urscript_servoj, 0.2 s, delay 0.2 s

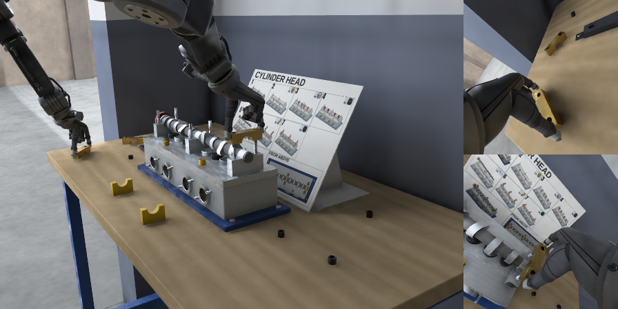R joints 72 48 -100 100 34 -54 75, 558 -194 190, 1 0 -100, 100 0 1, 49, tips 12 -4 105, 12 79 105, 6 38 53, -9 35 47, -19 35 43. L joints 57 68 -122 87 5 -41 136, 374 498 21, 0 0 -100, -70 -71 0, 61, tips 13 11 103, 13 -89 104, 6 -36 62, -8 -34 55, -18 -33 50. Torso joints 930. Base. Camera 39 -1006 442, 49 82 -30, 85 -52 -3
servoj([1.2597, 0.8327, -1.7454, 1.7491, 0.5969, -0.9410, 1.3165]) # right
rq_move(99) # right
set_thumb([0.012, -0.004, 0.105]) # right
set_index([0.012, 0.079, 0.105]) # right
set_middle([0.006, 0.038, 0.053]) # right
set_ring([-0.009, 0.035, 0.047]) # right
set_little([-0.019, 0.035, 0.043]) # right
servoj([0.9894, 1.1890, -2.1359, 1.5149, 0.0862, -0.7129, 2.3778]) # left
rq_move(63) # left
set_thumb([0.013, 0.011, 0.103]) # left
set_index([0.013, -0.089, 0.104]) # left
set_middle([0.006, -0.036, 0.062]) # left
set_ring([-0.008, -0.034, 0.055]) # left
set_little([-0.018, -0.033, 0.050]) # left
set_torso([0.930])
set_base([0.000, 0.000, 0.0000])

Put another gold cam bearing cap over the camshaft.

servoj([1.2600, 0.8329, -1.7451, 1.7493, 0.5979, -0.9415, 1.3162]) # right
rq_move(146) # right
set_thumb([0.014, 0.027, 0.105]) # right
set_index([0.015, 0.047, 0.103]) # right
set_ring([-0.009, 0.036, 0.047]) # right
set_little([-0.018, 0.035, 0.042]) # right
servoj([0.9867, 1.1861, -2.1356, 1.5112, 0.0854, -0.7129, 2.3800]) # left
rq_move(145) # left
set_thumb([0.013, -0.002, 0.105]) # left
set_index([0.013, -0.079, 0.106]) # left
